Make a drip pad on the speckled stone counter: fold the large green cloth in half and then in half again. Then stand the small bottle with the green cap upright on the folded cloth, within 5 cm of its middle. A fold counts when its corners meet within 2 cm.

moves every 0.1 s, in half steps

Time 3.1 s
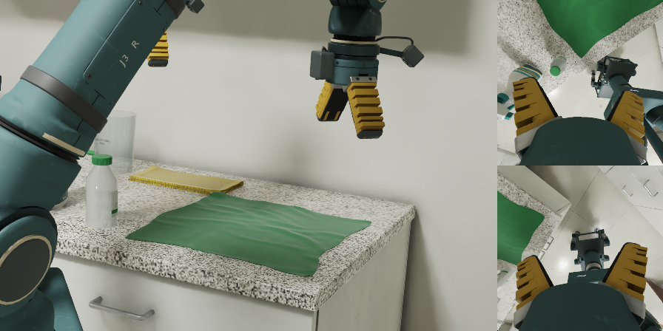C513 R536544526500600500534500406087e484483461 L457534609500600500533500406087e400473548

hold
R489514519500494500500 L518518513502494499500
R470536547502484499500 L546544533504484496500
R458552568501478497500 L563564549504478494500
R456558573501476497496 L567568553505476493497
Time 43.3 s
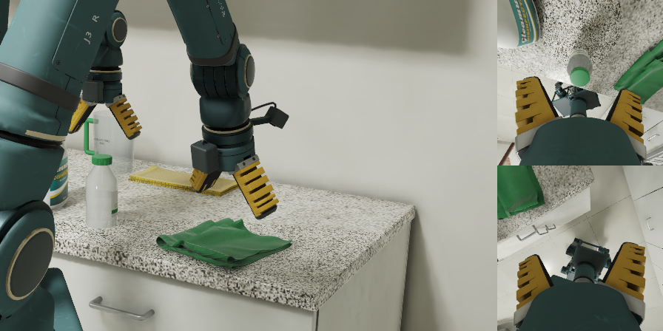C513 R498572526511597524572508431085e469474452 L435570623500600500597500476084e404477558

hold
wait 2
L499526498
L498552496
L499562498
L500562500
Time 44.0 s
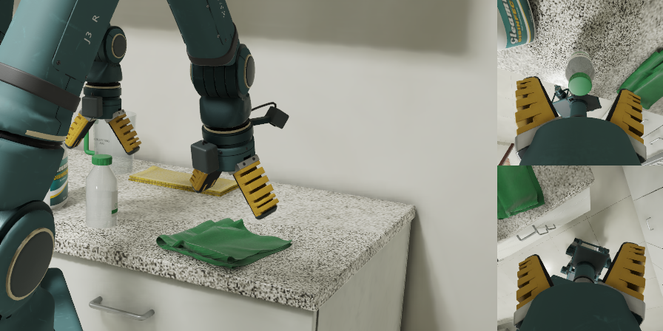C513 R498572527511597524572508431085e469474452 L434579623500600500597500476084e405479562

L499558498
L499554498
L500542500
L500530500
L500516500
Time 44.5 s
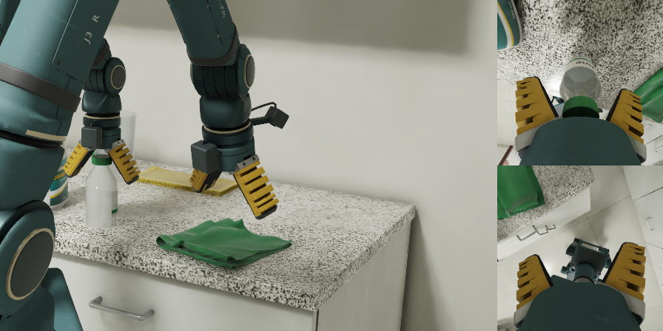C513 R498572527511597524572508431085e469474452 L434592622500600500597500476084e408483569

hold
hold
L500498500501500502462
hold
hold
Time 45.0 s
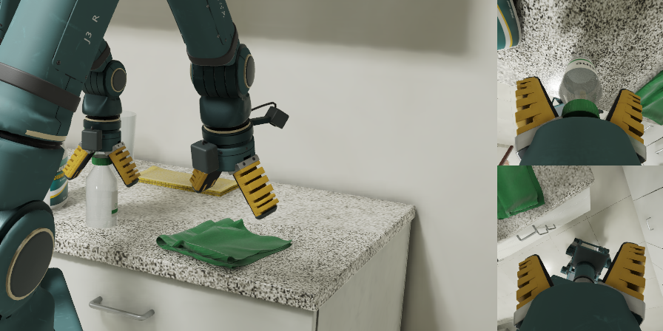C513 R498572526511597524572508431085e469474452 L434592622499600500597501476084e409483569

hold
hold
hold
hold
L500500500
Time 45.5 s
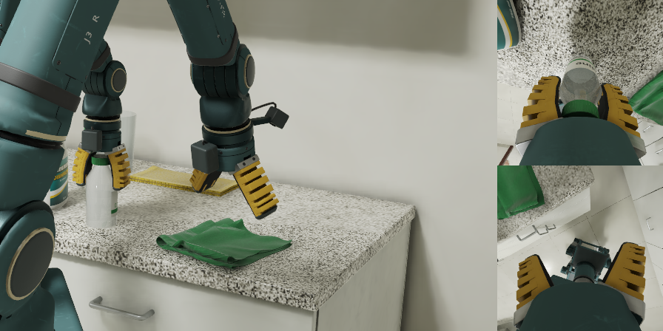C513 R498572527511597524572508431085e469474452 L434592622499600500597501476053e409483569

hold
hold
hold
hold
hold
hold
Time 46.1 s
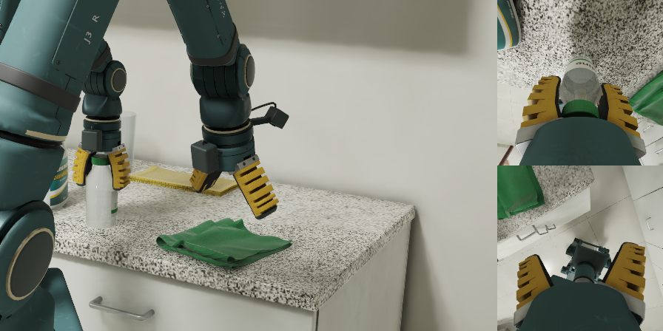C513 R498572526511597524572508431085e469474452 L434592622499600500597501476053e409483569

L501466497
L505432497
L522422491
L543438483
L570460474
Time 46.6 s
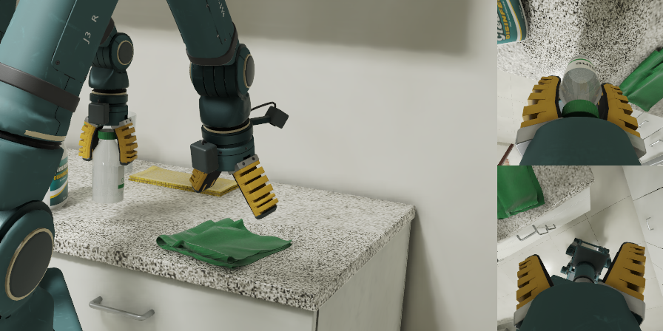C513 R498572526511597524572508431085e469474452 L439578620500600500597501476053e406479561

L584480467
L593490462
L595494461
L593494462
L595494461499500498500
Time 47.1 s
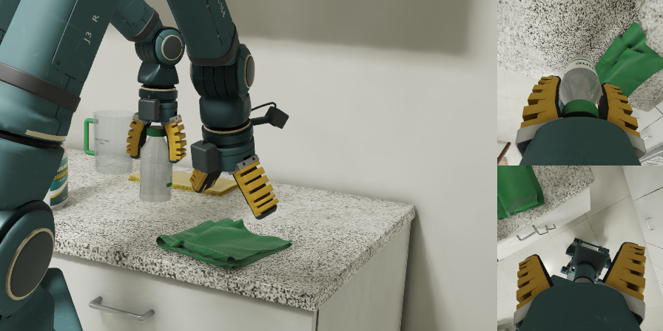C513 R498572527511597524572508431085e469474452 L464575611499600500597501476053e412479563

L593494462
L595494461e537514520
L595496461
L589502464
L576516468
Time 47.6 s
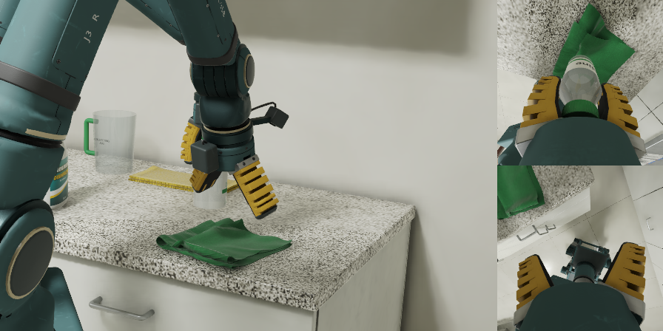C513 R498572527511597524572508431085e469474452 L489574600500600500597500476053e424483567

L555534477
L529550487
L509556496
L500548500
L498538501
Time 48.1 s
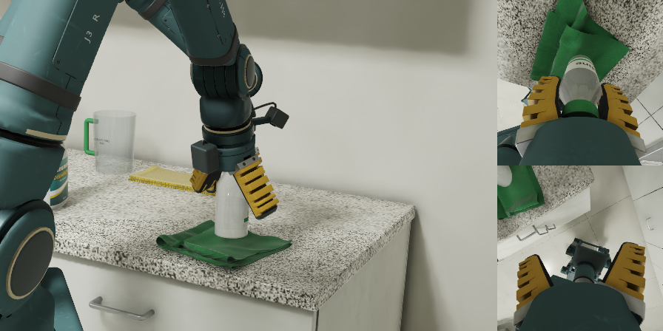C513 R498572526511597524572508431085e469474452 L497587597500600500597500476053e433489572

L498528501
L498522501
L500514500
L500510500
hold
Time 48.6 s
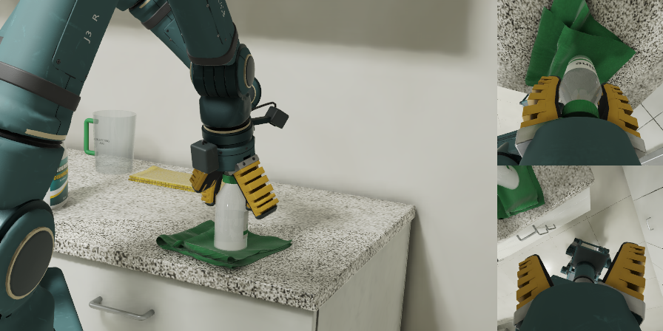C513 R498572526511597524572508431085e469474452 L496592597500600500597500476053e435491573

hold
L500500500
hold
hold
L500500500
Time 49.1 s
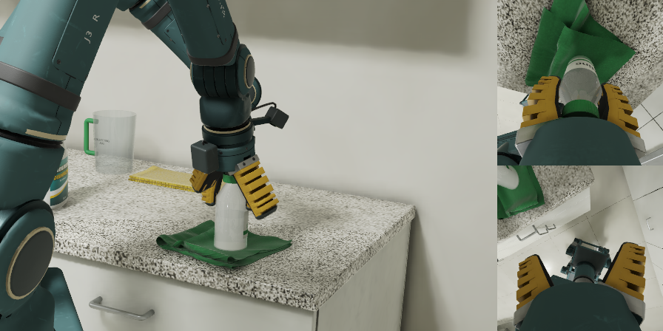C513 R498572526511597524572508431085e469474452 L497592597500600500597500476053e435491573

hold
hold
hold
hold
hold
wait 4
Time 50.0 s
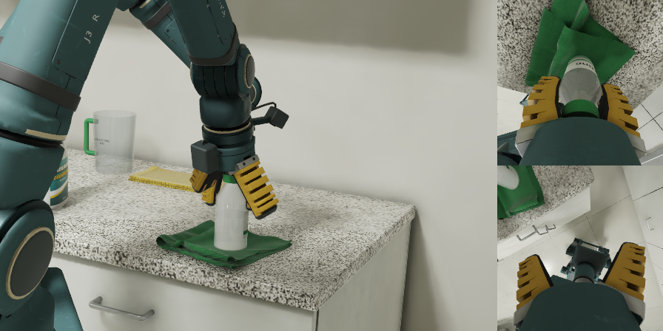C513 R498572526511597524572508431085e469474452 L497592597500600500597500476053e435491573

L500500500500500500528
hold
hold
hold
hold
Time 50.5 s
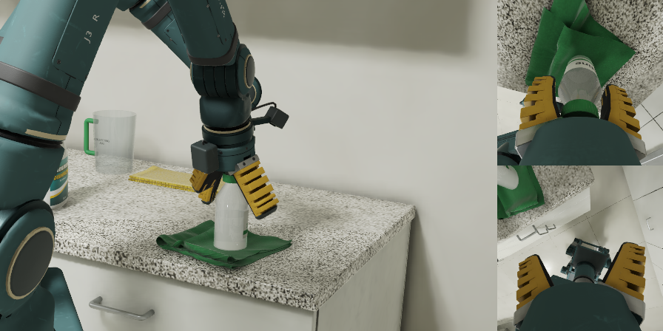C513 R498572526511597524572508431085e469474452 L497592597500600500597500476074e435491573

hold
hold
hold
L500494500
L499480498
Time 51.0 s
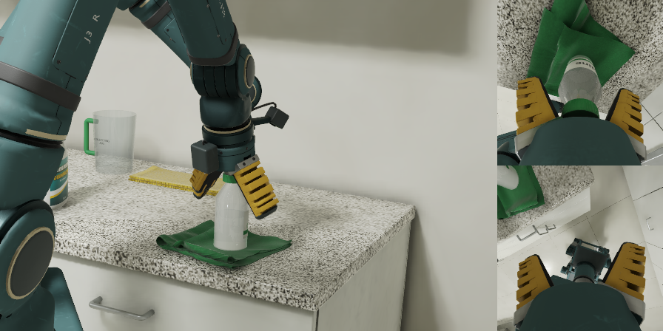C513 R498572527511597524572508431085e469474452 L497591597500600500597500476083e434491573

L499460498
L500438500
L499424498
L497420495
L490426480
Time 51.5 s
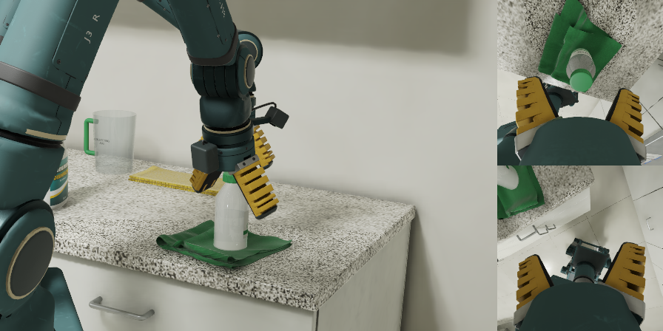C513 R498572526511597524572508431085e469474452 L496572596500600500597500476083e428485567

L481440458
L471456438
L464464429
L462468425
L465470426
